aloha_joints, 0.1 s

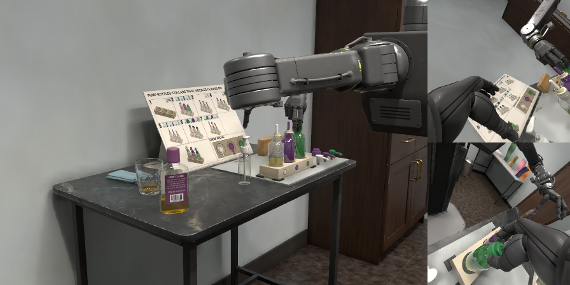R joints 99 49 -107 105 127 -60 -67, 440 -122 152, 0 -1 -100, -33 95 -1, 26, tips 13 20 104, 20 57 105, 6 61 105, -8 35 48, -18 34 44. L joints 80 76 -94 134 6 -17 75, 476 136 220, 48 -43 -77, -57 51 -64, 80, tips 13 7 104, 18 -86 105, 3 -85 106, -11 -86 103, -24 -86 87. Torso joints 653. Base. Camera -310 1153 397, 65 -73 -20, -75 -66 -1
[1.390, 1.328, -1.638, 2.341, 0.108, -0.303, 1.317, 0.99, 0.013, 0.007, 0.104, 0.018, -0.086, 0.105, 0.003, -0.085, 0.106, -0.011, -0.086, 0.103, -0.024, -0.086, 0.087, 1.722, 0.855, -1.870, 1.825, 2.214, -1.048, -1.172, 0.32, 0.013, 0.020, 0.104, 0.020, 0.057, 0.105, 0.006, 0.061, 0.105, -0.008, 0.035, 0.048, -0.018, 0.034, 0.044, 0.653, 0.000, 0.000, 0.000]

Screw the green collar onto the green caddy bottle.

[1.387, 1.329, -1.635, 2.341, 0.104, -0.302, 1.321, 0.99, 0.013, 0.007, 0.105, 0.018, -0.086, 0.105, 0.004, -0.086, 0.106, -0.011, -0.086, 0.102, -0.023, -0.086, 0.087, 1.720, 0.866, -1.872, 1.824, 2.217, -1.053, -1.184, 0.14, 0.013, 0.029, 0.103, 0.020, 0.054, 0.105, 0.005, 0.054, 0.103, -0.008, 0.035, 0.048, -0.018, 0.034, 0.044, 0.652, 0.000, 0.000, 0.000]
